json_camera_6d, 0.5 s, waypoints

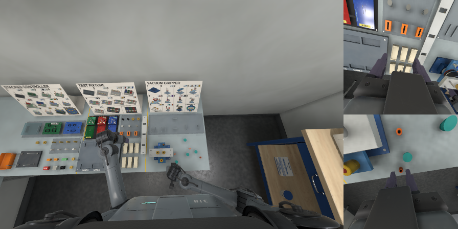R 12 398 850, 0 31 95, 100 -3 1, 28. L -353 187 807, 0 31 95, 100 -3 1, 71. Base. Camera 980, 0 -31 -95
{"right": {"position": [0.012, 0.398, 0.850], "rotation": [-0.030, -0.949, 0.312, 1.000, -0.027, 0.012], "gripper": 0.028}, "left": {"position": [-0.353, 0.187, 0.807], "rotation": [-0.031, -0.950, 0.311, 1.000, -0.030, 0.008], "gripper": 0.071}, "base": [0.000, 0.000, 0.000]}

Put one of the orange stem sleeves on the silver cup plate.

{"right": {"position": [0.012, 0.407, 0.879], "rotation": [-0.028, -0.949, 0.313, 1.000, -0.026, 0.012], "gripper": 0.028}, "left": {"position": [-0.353, 0.187, 0.807], "rotation": [-0.031, -0.950, 0.311, 1.000, -0.030, 0.008], "gripper": 0.071}, "base": [0.000, 0.000, 0.000]}
